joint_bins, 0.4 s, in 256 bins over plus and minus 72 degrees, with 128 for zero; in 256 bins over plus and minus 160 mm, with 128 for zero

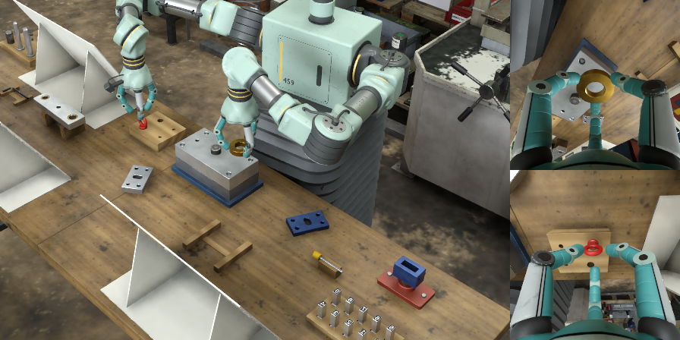R joints 124 83 -118 129 -121 112 -42, 329 -405 92, 0 0 -100, -64 -77 0, 38, tips 0 -27 147, 23 13 147, -24 14 146. L joints 93 9 -73 113 -129 132 117, 365 -21 155, 0 0 -100, 51 86 0, 51, tips 0 34 146, 29 -16 146, -30 -16 146. Torso joints 326. Camera 1532 830 1243, -64 -44 -63, -57 82 1

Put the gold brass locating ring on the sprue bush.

136 127 121 128 129 128 128 69 128 128 128 128 128 128 128 128 128 129 114 126 116 125 127 126 65 128 128 128 128 128 128 128 128 128 125
